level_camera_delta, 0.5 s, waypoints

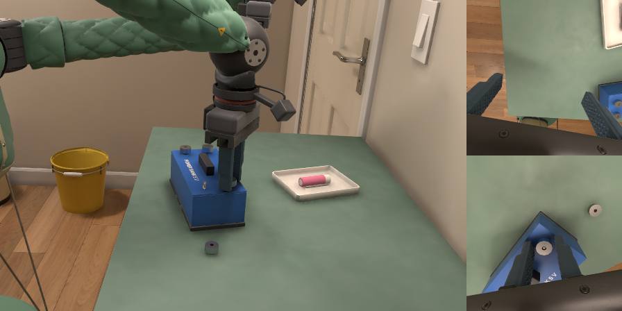R 18 334 727, 0 100 0, -37 0 -93, 29. L 62 208 1079, 0 100 0, -11 0 -99, 110. Camera 416, 3 38 93, 100 -7 0

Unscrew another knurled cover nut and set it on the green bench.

R500501500500622500500 L500500500500500500500
